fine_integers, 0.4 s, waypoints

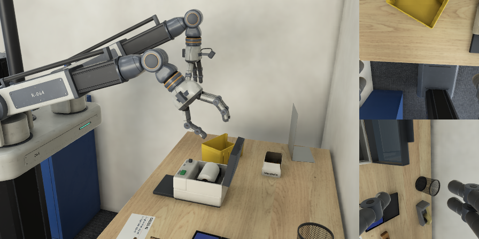R 740 -110 287, 71 0 -71, 71 0 71, 70, tips 0 -44 145, 12 43 147, -12 43 147. L 572 249 307, 0 0 -100, 0 -100 0, 126, tips 0 75 145, 12 -74 147, -12 -74 147. Camera 937 -991 632, -30 89 -34, 95 32 0
73965,-11041,28749,17564,17616,7344,6952,0,-4409,14529,1152,4253,14660,-1151,4252,14660,57152,24914,30669,-31403,6,-59,12610,0,7515,14544,1152,-7410,14652,-1151,-7410,14652

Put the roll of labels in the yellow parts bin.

68837,-22618,28546,17581,17619,7314,7010,0,-4409,14550,1152,4288,14661,-1152,4288,14661,57144,24887,30680,-31395,1,-76,12610,0,7516,14544,1151,-7410,14652,-1152,-7410,14652
